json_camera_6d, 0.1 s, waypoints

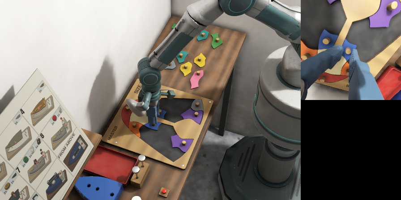R 10 75 1588, 6 68 73, -22 72 -66, 20. Camera 1336, -5 -63 -78
{"arm": {"position": [0.010, 0.075, 1.588], "rotation": [0.974, 0.124, -0.192, -0.221, 0.719, -0.659], "gripper": 0.020}}

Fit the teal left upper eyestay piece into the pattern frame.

{"arm": {"position": [0.020, 0.027, 1.617], "rotation": [0.943, 0.213, -0.254, -0.329, 0.701, -0.632], "gripper": 0.022}}
